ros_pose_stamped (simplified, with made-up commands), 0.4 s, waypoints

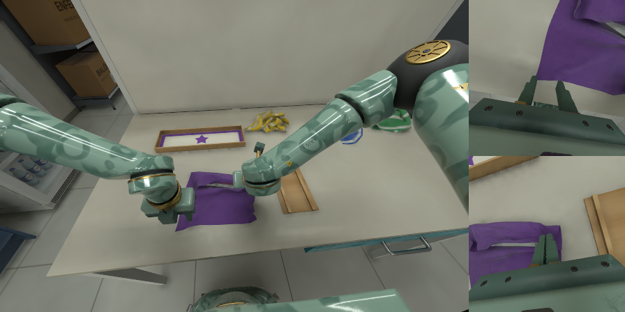R 453 -83 846, 48 0 -88, -2 -100 -1, 2. L 349 127 856, 0 1 -100, 0 -100 -1, 38. Base. Head -6 49. Camera 170 -7 1307, 66 -6 -75, -10 -100 0
right_pose: {position: {x: 0.4530, y: -0.0829, z: 0.8461}, orientation: {x: -0.969, y: 0.013, z: -0.245, w: 0.004}}
right_gripper: {position: 0.0017}
left_pose: {position: {x: 0.3488, y: 0.1273, z: 0.8561}, orientation: {x: -1.000, y: -0.001, z: 0.002, w: 0.003}}
left_gripper: {position: 0.0382}
base: {forward: 0.0000, left: 0.0000, turn_left: 0.000}
head: {pan: -0.097, tilt: 0.850}

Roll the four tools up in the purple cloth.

right_pose: {position: {x: 0.4471, y: -0.0833, z: 0.8376}, orientation: {x: -0.959, y: 0.013, z: -0.284, w: 0.005}}
right_gripper: {position: 0.0002}
left_pose: {position: {x: 0.3489, y: 0.1272, z: 0.8561}, orientation: {x: -1.000, y: -0.001, z: 0.002, w: 0.003}}
base: {forward: 0.0000, left: 0.0001, turn_left: 0.000}
